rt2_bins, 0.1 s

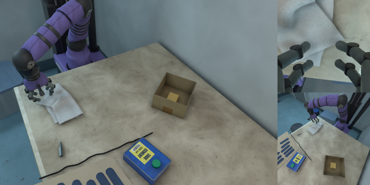R 351 -292 43, -24 13 -96, 1 -99 -13, 41, tips 19 -29 147, 18 28 147, -18 28 147, -18 -27 147. Camera 1158 -376 801, -55 44 -71, 56 83 8

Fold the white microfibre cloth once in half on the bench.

0 127 127 128 126 128 137 166 128 128 128 128 128 128 128 128 128 128 128 128
